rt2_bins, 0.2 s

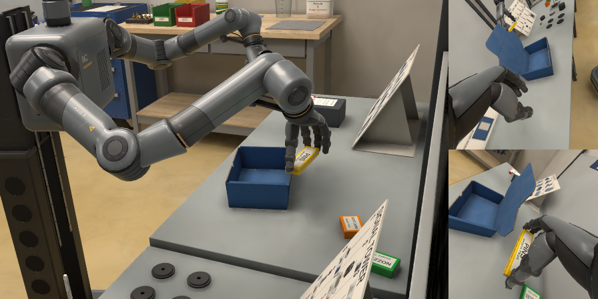R 662 -223 1007, 0 0 -100, 44 90 0, 96, tips 17 -16 121, 30 111 121, 6 110 124, -18 102 121. L 536 307 1004, 0 0 -100, -40 92 1, 34, tips 16 -22 124, 26 -72 125, 6 -72 125, -15 -72 121. Base. Camera 616 -1233 1477, -12 91 -41, 99 10 -5

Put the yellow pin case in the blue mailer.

0 119 128 164 128 127 136 2 128 127 128 128 127 128 128 128 128 128 128 128 128 128 128 128 128 128 165 128 128 128 128 128 128 128 128 128 128 128 128 128 128 128
